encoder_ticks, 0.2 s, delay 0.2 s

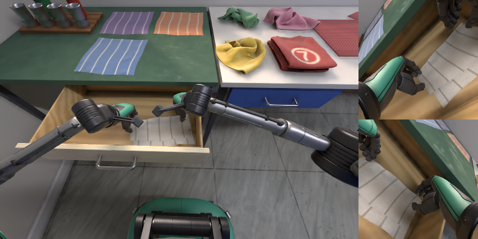R joints 65 30 -73 110 27 -75 57, 503 16 687, -4 1 -100, 95 33 -3, 27, tips 15 26 124, 21 68 125, 4 68 125, -13 69 122, -28 70 110. L joints 24 56 -32 130 26 -73 46, 456 203 678, -7 4 -100, -99 9 7, 27, tips 15 -26 125, 21 -67 126, 4 -68 125, -13 -68 121, -27 -70 109. Torso joints 134. Base. Camera 198 3 1151, 52 3 -85, 4 -100 -1
2790,2385,1213,3296,2355,1200,2695,27,15,26,124,21,68,125,4,68,125,-13,69,122,-28,70,110,2317,2688,1682,3523,2344,1213,2573,27,15,-26,125,21,-67,126,4,-68,125,-13,-68,121,-27,-70,109,134,0,0,2048

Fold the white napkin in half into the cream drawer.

2780,2386,1198,3277,2301,1252,2688,30,15,24,124,21,69,125,4,69,125,-13,70,122,-28,71,110,2295,2664,1682,3504,2255,1267,2621,29,15,-25,125,21,-68,126,4,-69,126,-13,-69,121,-27,-71,109,134,0,0,2048
